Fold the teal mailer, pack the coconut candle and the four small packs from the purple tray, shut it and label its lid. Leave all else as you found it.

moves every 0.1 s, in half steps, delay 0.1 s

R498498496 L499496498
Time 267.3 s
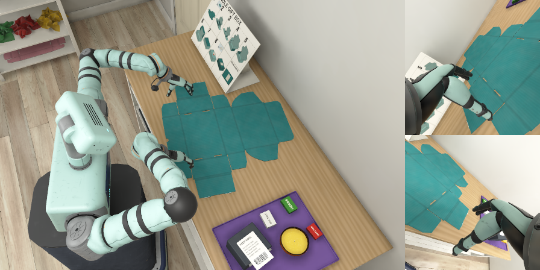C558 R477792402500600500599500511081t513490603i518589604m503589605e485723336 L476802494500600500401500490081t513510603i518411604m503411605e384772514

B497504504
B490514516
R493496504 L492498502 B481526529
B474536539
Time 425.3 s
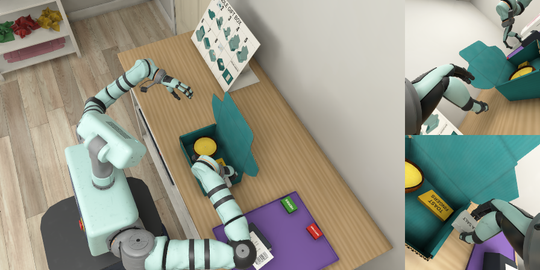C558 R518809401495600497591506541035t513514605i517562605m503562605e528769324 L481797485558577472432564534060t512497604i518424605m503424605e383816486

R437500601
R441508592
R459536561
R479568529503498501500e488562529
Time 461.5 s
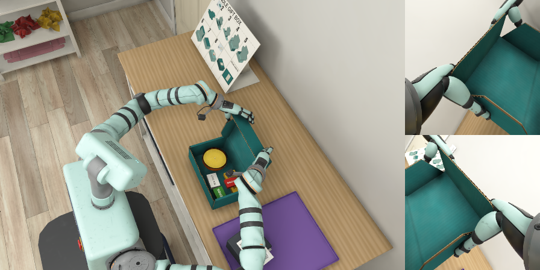C558 R554788403514591539552460576081t509490603i517588605m504584605e530764295 L536788446537591483410540517081t510507604i517411604m503416605e438794474

R470502484504496498500t503505502i501496501m500498500 L469502487499502494500t503495501i500505501
R465502484508498485500t503510503i500495502m500496501 L464500482506502481500t503494501i500504501e467538501
R461502484511498477500t503513503i500493502m500495500 L462502483508502476500
R461504484513498473500 L464506482509502473500t503495501
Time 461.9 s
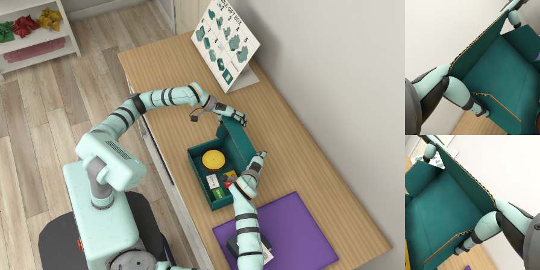C558 R547788400521588543546452575076t511494604i517584606m504581606e529767289 L529788443545588484414548519075t511504604i517416606m503417605e430800476

R461510484514500470500t502509502i500494501m500496500 L462508481512502470500t503495501
R460512482516498470500t501503501i500497500m500498500 L461510479511502468500
R460514482518496473500t500500501i500498500m500499500 L462514481509504469500i501501500
R462518483518494478500t500499500i501500500m500501500 L463518485505506470500
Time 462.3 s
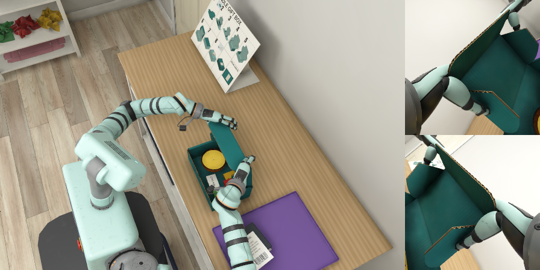C558 R539790397537576553533436569070t511497605i517581606m504578605e528778284 L521790440564576489428564525073t512503605i517416606m503417605e419811473

R466522481521490483500t501498500i501501500e483562471 L464522487500508473500
R468524480524490486500i501501500e478568464 L465526488494510474500t502498501
R470526479525490487500t503499500i500501500m500501500 L466526490491512473500
R471528479526490489500t503499500 L467526492491510473500
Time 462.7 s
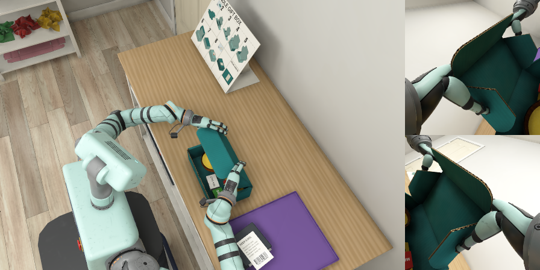C558 R532795393541562567521423560074t509494604i518583606m504579605e523792277 L514795437576562481443578528073t512502605i518416605m503417605e406821469

R472528480526490489500m500501500 L468526494493510472500t502499500e442520482
R479522484521492489500 L473520496494508479500i499501500e453506492
L487510500t503500500e479500497
R496500497 Li499500500e496500500
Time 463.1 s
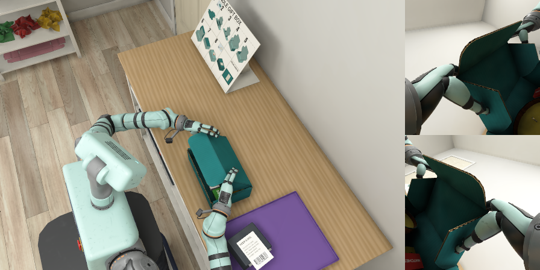C558 R528799390541550576512414550076t510493604i518584606m504580605e516805272 L509799437583550474456586527072t512502605i517417606m503417605e396823467

R497498499 Lt503500500i500499500
hold
R500492487506500499500 Lt502500500
R504480462515500499500
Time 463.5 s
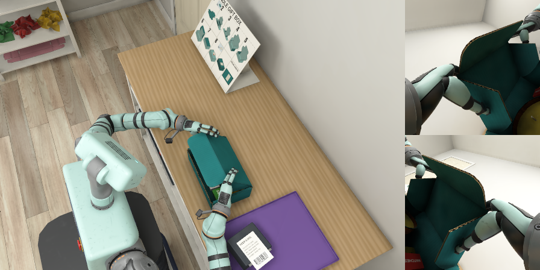C558 R528798388541548578512413547076t511493604i518583606m504580605e515806271 L509800437583550474456586527074t513503605i517416605m503417605e396823467

R503460447513502504500m500505500 Lt501500500
R497436450494502514500i500501500e515408454
R488428463479502521500t501505500i500496500m500499500 Lt501500500
R485444479478506518500i500496500 L499498498499498498500
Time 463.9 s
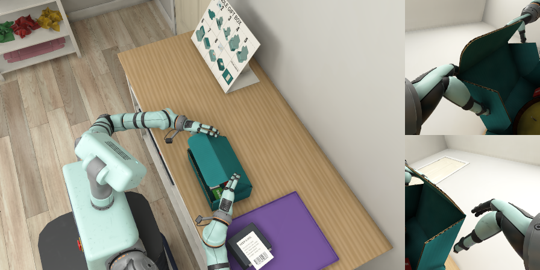C558 R527787380537554576521416550076t512495605i518583606m504583605e516791262 L509799437583550474456586527074t512503604i517416605m503417605e396822467

R483458488481506512500e518432504 Lt502500501
R480460501485508510500i500502500m500499500e518508531
R480460501485508510500t500505501i500498500m500498500e508612570
R483460493483506511500t500501500i500501500m500500499e495664614
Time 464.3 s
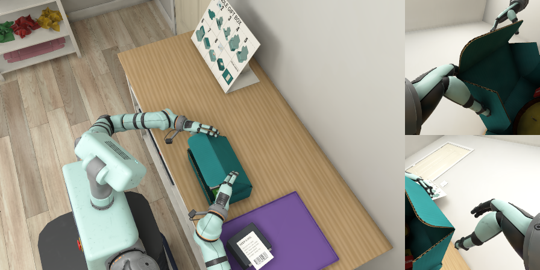C558 R524779379536567566531425559069t513499605i518581606m504580605e519793269 L509799437583550475456586526076t513505605i517416605m503417605e396823466

R479470499476508519500t500505501i500498500m500499500e491644679 Lt501498500i501501501
R469476527461518529500t500499499i500501499m500499500e535502682
R462482557451528536500t500502499i500498499m500497500
R469496576449534537500i500497499m500497500
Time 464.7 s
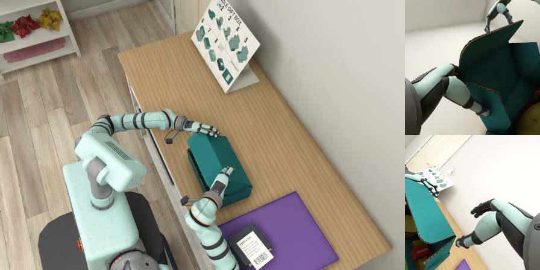C558 R517775384525587541552452570064t513502605i518579605m504578605e526796303 L509799437583550475456586526077t513505605i518415606m503417605e396823466

R477514583450536539500t500502500i500499500m500499500 Lt501497501i499503501
R477528588453536539500i500498500m500499500
R481538570470528524500e482436585 Lt501496501i499503500
R488544530501514493500e489520537 Li500503500
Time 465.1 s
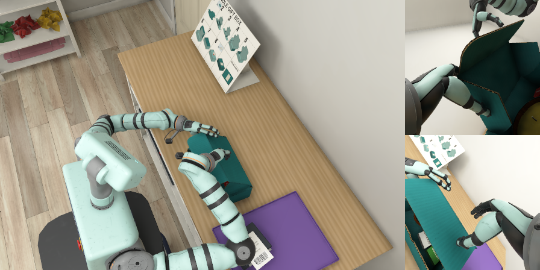C558 R512782401508600506576490564060t513503604i518576605m504576605e527769324 L509800437583550475456586526075t513505605i518416606m503417605e396823466

R496546502525504470500
R501544493533500463500 Lt500497500
R505540497523498475500
R519544506502500499500t499500500 Li500499500
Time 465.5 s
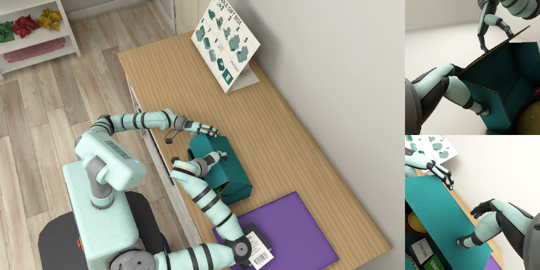C558 R513791402529593523572463559060t513503605i518576605m504576605e527784322 L509800437583550475456586526073t512504605i518419606m503417605e396823466

R523538511490500512500t499499500 L499496498
R514520506 Li500498500
R504504500499500503500
hold
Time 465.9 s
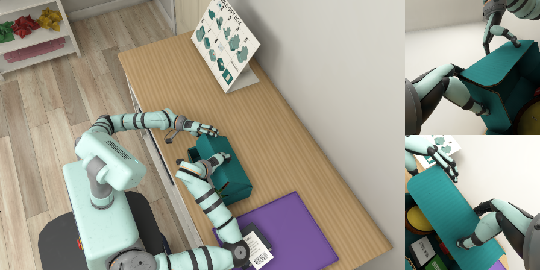C558 R516796404523595519574470560062t513501604i518576605m504576605e526787322 L509800437583550475456586526074t512503605i518416606m503417605e396823466

Rt500502500 Lt502497501
hold
Rt500503500 L496490502t502500501i500498500m500497500
L486472521t502503500i500495499m500495500
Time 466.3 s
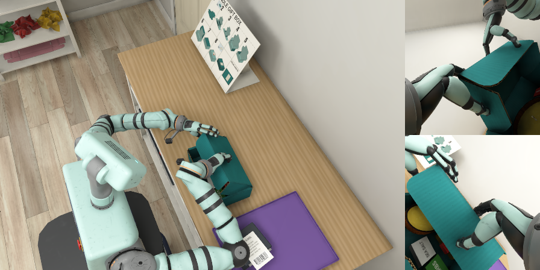C558 R516796404523595519574470560062t513501604i518576605m504576605e526787322 L509799437583550475456586526075t512503605i518416606m503417605e396823467

L472464538500498509500t502502500i500497499m500497500
L459474547504488534500t501504499i500498499m500496500
Rt499503500 L453488553505480554500t499504499m500497500
L450494556505474563500t499504499i500497499
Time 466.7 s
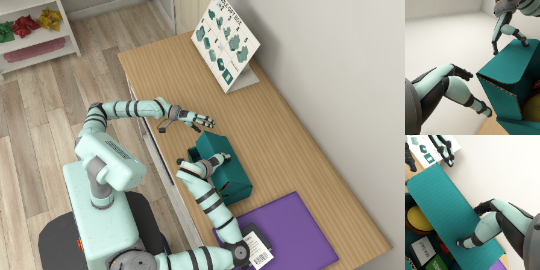C558 R516796404523595519574470560061t512502604i518576605m504576605e526787322 L499795450568572484431569522081t513508604i518415606m503411605e387805476

Rt500504501 L456500551500472563500
L474510533489470559500
L491520513477470552500t500499500i500499500m501502500
L504524500462466541500i500499500
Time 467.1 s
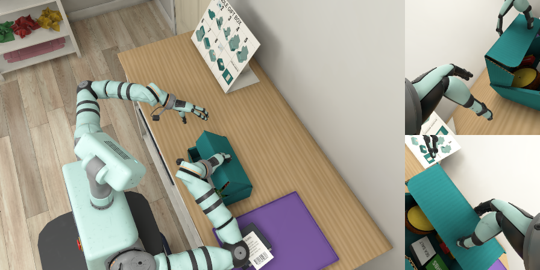C558 R516796403523595519574470560060t513503605i518576605m504576605e526787322 L493799456538592487408539502081t513510603i518413605m503411605e385780482

L514528488453462535500m501500500e541488511
L520532481449462532500t500494502i500503501m500501500
L521532474452464529500t500499501i500501500
L521530470462472523500t500498501m500501500
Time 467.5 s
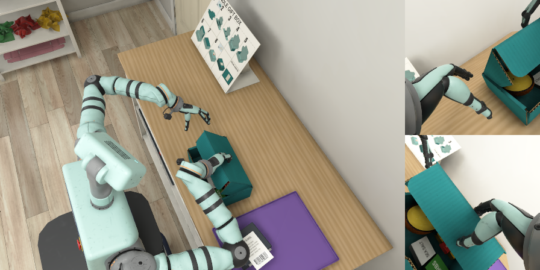C558 R517796404523595518574470560060t513503605i518576605m504576605e526787322 L497806452522590462406508466079t513506605i518415606m504412605e395780484

Rt500503500 L520526468476482514500t500495501i500503501m500503500
L516522465489492505500t499500500i500497499m499500500
L513520464t500501500i500497499m500501500
L512518470500500500500
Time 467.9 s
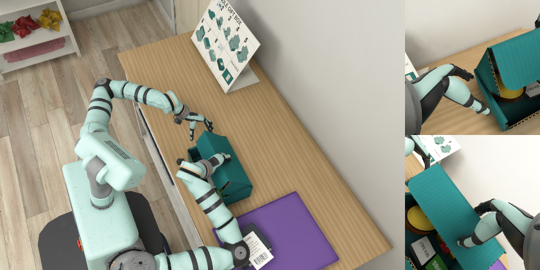C558 R517796404523595518574470560060t513503605i518576605m504576605e526787322 L500812445519587454409498459077t513505605i518417606m503414605e402785484

L509516478
L504516487
L502516490t500501500
L501516493
